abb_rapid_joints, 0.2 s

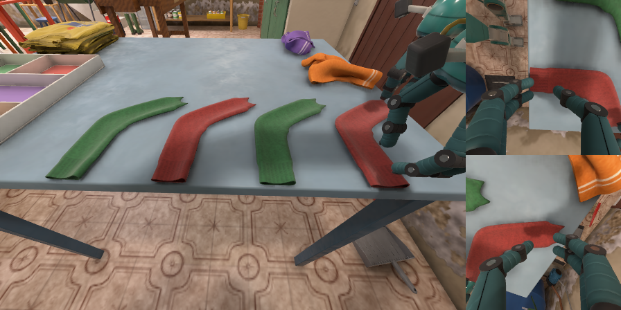R joints 86 67 -92 85 -82 68 -86, 510 -331 51, 0 0 -100, 50 -87 0, 30, tips 0 -24 146, 12 23 147, -12 23 147. L joints 115 -8 -102 61 -65 64 84, 337 -227 51, 0 0 -100, 100 -3 0, 30, tips 0 24 145, 12 -23 147, -12 -23 147. Torso joints 483. Base. Head 0 49. Camera 186 0 215, 66 0 -75, 0 -100 0
T_ROB_R: MoveAbsJ [85.8,67.3,-91.8,84.7,-82.3,68.3,-86.1], vmax, fine, tool0;
T_ROB_R: g_MoveTo 30.3;
T_ROB_R: Set_thumb [0.0,-24.4,145.7];
T_ROB_R: Set_index [11.5,23.3,146.6];
T_ROB_R: Set_middle [-11.5,22.6,146.6];
T_ROB_L: MoveAbsJ [114.8,-8.5,-101.8,61.1,-65.4,64.3,83.6], vmax, fine, tool0;
T_ROB_L: g_MoveTo 30.1;
T_ROB_L: Set_thumb [0.0,24.1,145.2];
T_ROB_L: Set_index [11.5,-22.9,147.1];
T_ROB_L: Set_middle [-11.5,-23.2,146.7];
Set_torso [482.9];
Set_base [0.0,0.0,0.0];
Set_head [-0.1,48.8];

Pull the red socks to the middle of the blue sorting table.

T_ROB_R: g_MoveTo 30.4;
T_ROB_R: Set_thumb [0.0,-24.5,145.8];
T_ROB_R: Set_index [11.5,23.7,147.1];
T_ROB_R: Set_middle [-11.5,22.5,146.6];
T_ROB_L: MoveAbsJ [114.7,-8.5,-101.9,61.1,-65.5,64.2,83.6], vmax, fine, tool0;
T_ROB_L: g_MoveTo 29.9;
T_ROB_L: Set_thumb [0.0,24.6,145.2];
T_ROB_L: Set_index [11.5,-22.8,147.2];
T_ROB_L: Set_middle [-11.5,-22.9,147.4];
Set_base [0.0,0.1,0.0];
